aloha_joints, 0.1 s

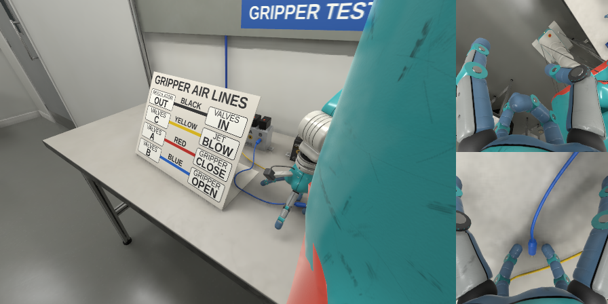R joints -12 80 -50 120 38 -45 148, 150 -436 16, 4 4 -100, -12 -99 -4, 111, tips 0 -95 109, 95 0 109, 0 29 123, -30 0 123. L joints 113 32 -58 73 -69 115 -16, 416 47 603, 0 0 -100, 0 -100 0, 50, tips 0 32 123, 73 0 123, 0 -32 123, 17 0 79. Torso joints 659. Base. Head -57 35. Camera 123 -74 410, 44 -69 -58, -84 -54 0
[1.970, 0.552, -1.012, 1.269, -1.205, 2.002, -0.286, 0.40, 0.000, 0.032, 0.123, 0.073, 0.000, 0.123, 0.000, -0.032, 0.123, 0.017, 0.000, 0.079, -0.205, 1.391, -0.876, 2.090, 0.672, -0.786, 2.582, 0.88, 0.000, -0.095, 0.109, 0.095, 0.000, 0.109, 0.000, 0.029, 0.123, -0.030, 0.000, 0.123, 0.659, 0.000, 0.000, 0.000, -0.999, 0.618]

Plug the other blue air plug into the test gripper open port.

[1.970, 0.552, -1.012, 1.269, -1.205, 2.002, -0.285, 0.39, 0.000, 0.032, 0.123, 0.073, 0.000, 0.123, 0.000, -0.031, 0.123, 0.017, 0.000, 0.079, -0.206, 1.392, -0.876, 2.090, 0.671, -0.785, 2.582, 0.84, 0.000, -0.095, 0.108, 0.095, 0.000, 0.110, 0.000, 0.022, 0.124, -0.023, 0.000, 0.124, 0.659, 0.000, 0.000, 0.001, -0.998, 0.618]
